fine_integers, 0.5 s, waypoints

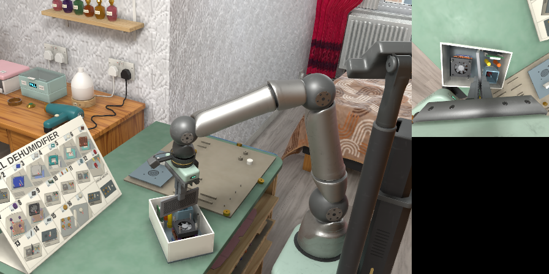R 415 256 151, 9 -8 -99, 87 -47 11, 5. Base. Camera -121 1188 921, 39 -79 -47, -88 -47 5
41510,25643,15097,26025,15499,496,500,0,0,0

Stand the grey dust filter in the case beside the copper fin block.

41832,25336,14403,26810,16362,51,7,1,-4,-1
